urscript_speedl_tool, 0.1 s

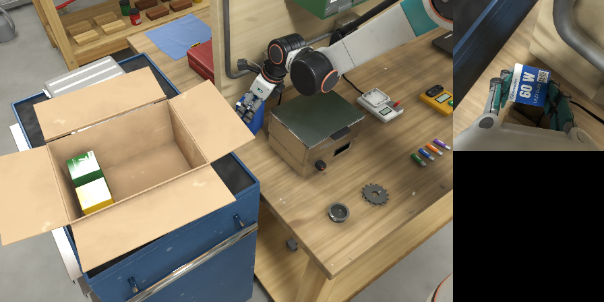R 53 787 826, -32 93 20, 54 0 84, 63. Camera 878, -2 77 64, 100 3 0

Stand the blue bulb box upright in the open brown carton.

speedl(in_tool([0.012, -0.011, -0.058, 0.00, 0.00, 0.00]), a=5)
rq_move(130)
